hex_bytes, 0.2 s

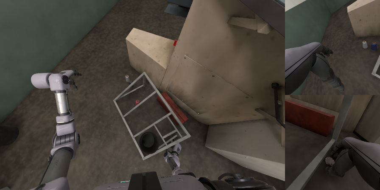R 305 1081 -91, -13 93 35, 79 -11 60, 42, tips 15 18 124, 23 75 125, 5 76 125, -13 76 121, -34 76 109. L -463 597 335, 0 100 0, 9 0 -100, 96, tips 15 12 123, 26 -105 124, 5 -106 125, -16 -106 122, -40 -102 103. Base. Camera 1099, 0 93 36, 100 0 0

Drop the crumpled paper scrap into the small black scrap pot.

8008017FA800800800A6180481E8007FF7D88008007D88008017D88008067E6800800800800800800800000800800800800800800800800800800800800800800800800800800
